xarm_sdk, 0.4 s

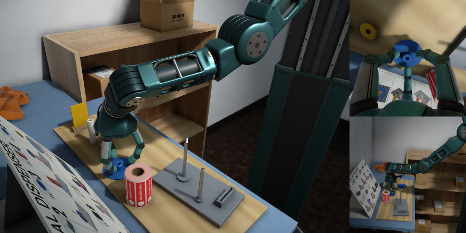R 469 -319 898, -1 0 -100, 24 97 0, 43, tips 0 -30 153, 25 15 153, -26 15 153. Camera 827 84 1344, -72 -48 -51, -57 82 4
arm.set_servo_cartesian([468.7, -319.2, 898.2, -179.9, -0.3, 166.0])
arm.set_gripper_position(245)
arm.move_thumb(0.0, -30.0, 152.8)
arm.move_index(25.4, 14.7, 152.9)
arm.move_middle(-25.5, 14.7, 152.7)

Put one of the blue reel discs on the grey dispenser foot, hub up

arm.set_servo_cartesian([469.8, -320.2, 887.5, -179.9, -0.2, 165.9])
arm.set_gripper_position(143)
arm.move_thumb(0.0, -23.9, 151.8)
arm.move_index(19.6, 11.0, 152.1)
arm.move_middle(-19.9, 11.2, 151.8)
